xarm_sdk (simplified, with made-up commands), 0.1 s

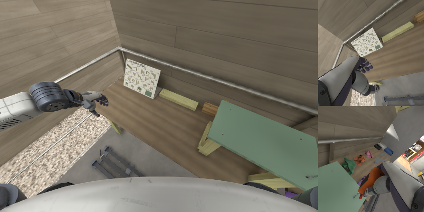R 164 -615 496, 10 -18 -98, -24 -96 16, 37, tips 13 13 128, 20 66 127, -1 66 130, -10 41 57, -22 41 52. L 443 290 412, 0 0 -100, -97 26 0, 54, tips 15 -13 125, 21 -81 126, 4 -82 125, -13 -81 122, -27 -84 109. Base. Head 0 52. Camera 124 2 845, 62 0 -79, 0 -100 0
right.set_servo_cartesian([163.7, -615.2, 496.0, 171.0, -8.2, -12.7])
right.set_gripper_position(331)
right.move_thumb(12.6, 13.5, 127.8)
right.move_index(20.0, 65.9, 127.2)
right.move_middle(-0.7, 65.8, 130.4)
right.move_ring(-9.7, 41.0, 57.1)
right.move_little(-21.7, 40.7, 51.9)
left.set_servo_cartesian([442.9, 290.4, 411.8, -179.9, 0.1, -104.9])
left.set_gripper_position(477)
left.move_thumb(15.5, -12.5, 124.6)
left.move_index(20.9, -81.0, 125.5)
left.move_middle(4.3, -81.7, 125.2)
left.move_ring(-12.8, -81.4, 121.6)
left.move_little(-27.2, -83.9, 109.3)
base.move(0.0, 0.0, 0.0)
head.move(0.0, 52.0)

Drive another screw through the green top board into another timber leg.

right.set_servo_cartesian([164.6, -616.6, 488.0, 171.5, -7.9, -13.0])
right.set_gripper_position(199)
right.move_thumb(14.5, 37.7, 126.7)
right.move_index(19.9, 47.7, 122.3)
right.move_middle(2.4, 50.2, 124.8)
right.move_ring(-10.6, 41.3, 57.5)
right.move_little(-21.4, 40.7, 51.8)
left.set_servo_cartesian([443.4, 288.7, 412.2, -180.0, 0.2, -104.9])
left.set_gripper_position(475)
left.move_thumb(16.1, -12.4, 124.7)
left.move_index(21.7, -80.5, 125.6)
left.move_ring(-12.8, -81.3, 121.6)
left.move_little(-27.3, -83.8, 109.4)
head.move(-0.2, 52.0)
